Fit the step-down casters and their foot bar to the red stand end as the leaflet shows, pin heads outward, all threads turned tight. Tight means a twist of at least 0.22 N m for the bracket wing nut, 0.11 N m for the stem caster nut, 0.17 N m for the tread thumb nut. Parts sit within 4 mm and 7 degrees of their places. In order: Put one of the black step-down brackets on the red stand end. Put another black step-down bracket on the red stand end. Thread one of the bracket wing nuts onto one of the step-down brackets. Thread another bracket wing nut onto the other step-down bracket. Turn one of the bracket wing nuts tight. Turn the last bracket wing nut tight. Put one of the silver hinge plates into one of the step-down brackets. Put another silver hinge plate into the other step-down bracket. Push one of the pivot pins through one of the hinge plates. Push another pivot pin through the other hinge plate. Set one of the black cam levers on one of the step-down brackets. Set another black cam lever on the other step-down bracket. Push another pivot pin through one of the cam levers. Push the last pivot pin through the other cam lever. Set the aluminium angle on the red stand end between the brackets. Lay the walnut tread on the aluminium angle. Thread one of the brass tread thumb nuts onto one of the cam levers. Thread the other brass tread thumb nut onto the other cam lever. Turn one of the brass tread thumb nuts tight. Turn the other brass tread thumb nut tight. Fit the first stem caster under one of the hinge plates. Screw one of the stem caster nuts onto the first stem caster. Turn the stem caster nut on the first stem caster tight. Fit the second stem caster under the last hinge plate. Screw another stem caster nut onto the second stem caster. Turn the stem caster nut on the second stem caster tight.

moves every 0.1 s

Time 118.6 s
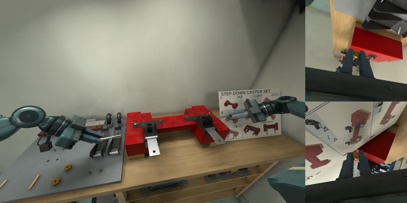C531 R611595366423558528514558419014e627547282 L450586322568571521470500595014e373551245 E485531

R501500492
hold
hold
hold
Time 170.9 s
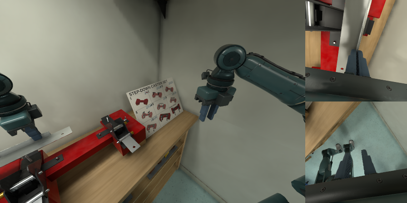C531 R552566328500600500596500528026e615541301 L401575316492599507427490568003e373547245 E485531

L552496543497500496500e526477553
L551496545497500496500e532481553
L550496546497500496500e538480552
L547496545497500497500e541485547
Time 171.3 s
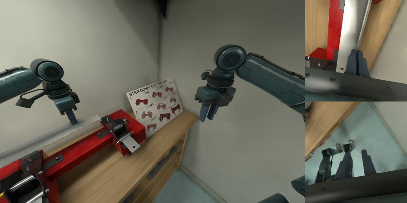C531 R552566328500600500596500528026e616541301 L422574335498600502426497568003e386538267 E485531

L542495543498500498500e544488543
L534496537e541492535
L526497530500500499500e534494525
L517497522
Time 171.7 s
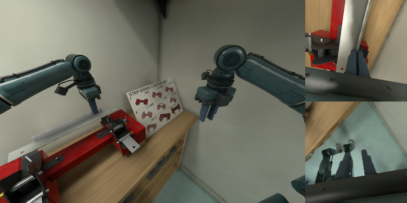C531 R552566328500600500596500528026e615541301 L435572350500600500426500568003e402534282 E485531

L510498514
L505499507
hold
hold
hold
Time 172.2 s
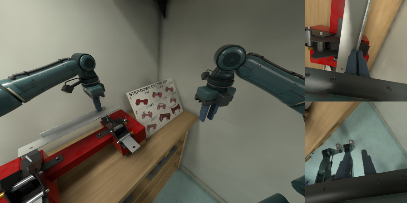C531 R552566328500600500596500528026e615541301 L437572353500600501426500568003e407534285 E485531

hold
hold
L500499500499500501500 B499500500
B498499500
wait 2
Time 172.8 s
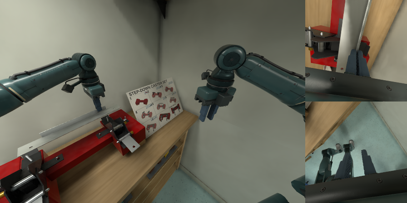C531 R552566328500600500596500528026e615541301 L437572353500600500426500568003e407533285 E485531

hold
hold
hold
L500500499
hold
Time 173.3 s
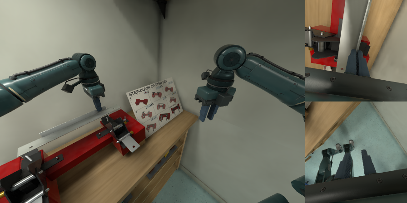C531 R552566328500600500596500528026e615541301 L437572353500600500426500568003e407533285 E485531

hold
L500499500
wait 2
L492504500499500501500
L484509500498500501500
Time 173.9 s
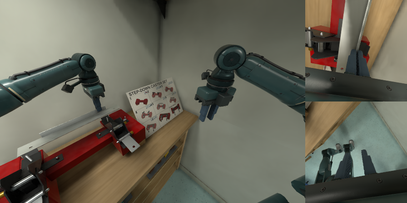C531 R552566328500600500596500528026e615541301 L436572353499600500427499568003e407534285 E485531

L475515501497500501500
L471518501497501502500
L477521500
L487521500
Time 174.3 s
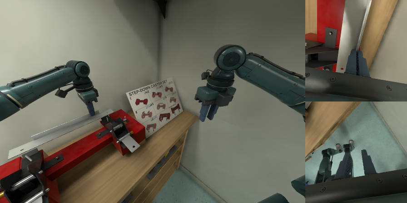C531 R552566328500600500596500528026e616541301 L426580353498600497427500568003e404537284 E485531

L495517500499500501500
L499511500
L500506500
L500504499
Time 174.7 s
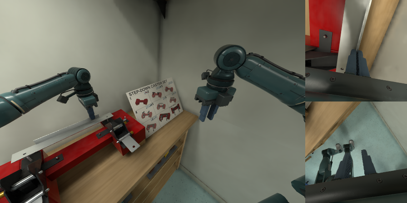C531 R552566328500600500596500528026e615541301 L425585353497600497427500568003e403540284 E485531

hold
hold
hold
L500500500500500500500
L500501500500500499500
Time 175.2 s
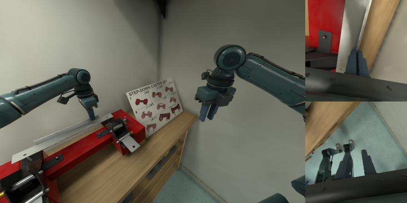C531 R552566328500600500596500528026e615541301 L425586353497600497427500568003e403541283 E485531

L500502499
L500502499501500499500
hold
hold
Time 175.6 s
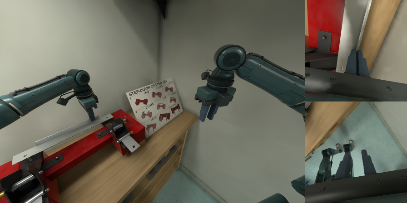C531 R552566328500600500596500528026e615541301 L425587353498600497427500568003e402541283 E485531

L500500499501499499500
hold
L500500500
L501500501
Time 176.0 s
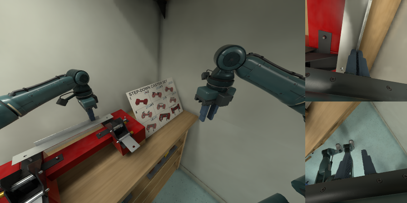C531 R552566328500600500596500528026e615541301 L425587353499600498427500568003e401541283 E485531

hold
L500500501501501499500
L499500501501502499500
hold
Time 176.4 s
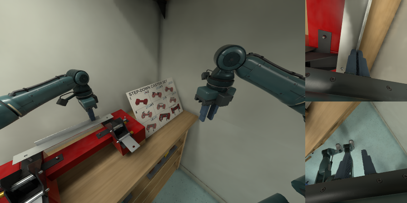C531 R552566328500600500596500528026e615541301 L425587353499600499427501569003e401542283 E485531

hold
L499500499
hold
hold
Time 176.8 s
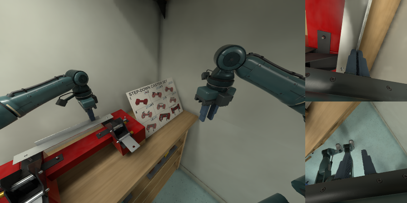C531 R552566328500600500596500528026e615541301 L424587353500600499428500569003e401542282 E485531

L500499499500499500500
L501499499
hold
hold
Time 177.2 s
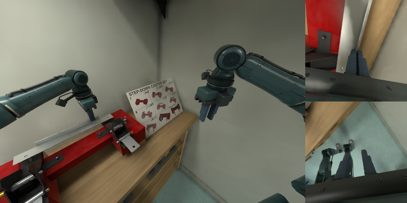C531 R552566328500600500596500528026e615541301 L425587353500600500427500569003e400542282 E485531

hold
L500506500
L500511500
L500514500
L500512500e499503500
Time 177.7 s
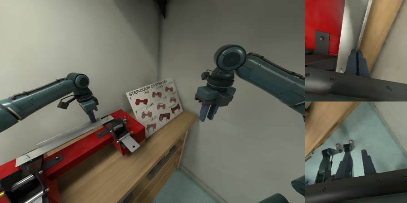C531 R552566328500600500596500528026e615541301 L425591353500600500427500569003e400544282 E485531

L500509499e499501500
L500505500
L500503500
hold
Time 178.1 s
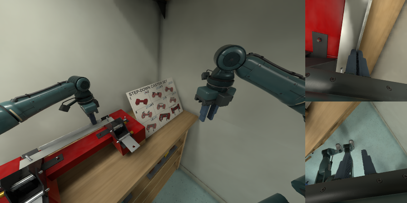C531 R552566328500600500596500528026e615541301 L425593353500600500427500569003e400544282 E485531

hold
L500500500
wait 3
L500500500500500500515
hold
hold
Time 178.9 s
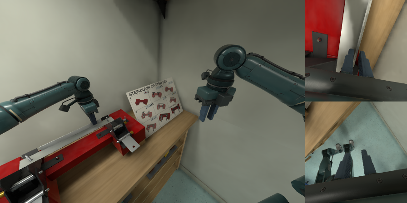C531 R552566328500600500596500528026e615541301 L425593353501600500427500569017e400544282 E485531

hold
L500497500
L500489500
L499480499
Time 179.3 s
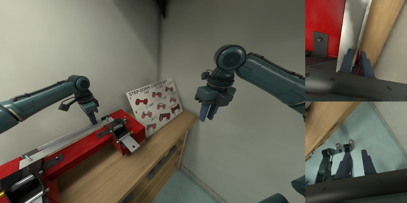C531 R552566328500600500596500528026e615541301 L425591353500600500427501569018e400544282 E485531

L497475497
L491476492
L480482483
L469489471499500500525
